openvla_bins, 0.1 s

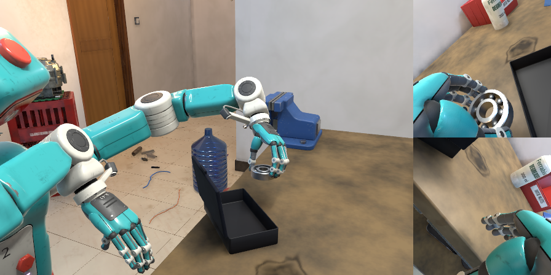R -112 160 472, 3 94 33, 89 12 -44, 63, tips 10 -8 81, 14 69 82, 3 70 83, -8 70 80, -19 69 68. L 104 61 634, -20 98 0, -64 -13 76, 41, tips 10 -6 82, 14 -56 82, 3 -57 83, -9 -53 80, -18 -52 72. Camera 347, -4 -94 -33

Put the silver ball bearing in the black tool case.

128 128 128 128 128 128 255 128 128 128 128 128 128 128 128 128 128 128 128 128 128 128 125 129 124 129 138 131 106 128 128 128 128 128 128 128 128 128 128 128 128 128 128 128
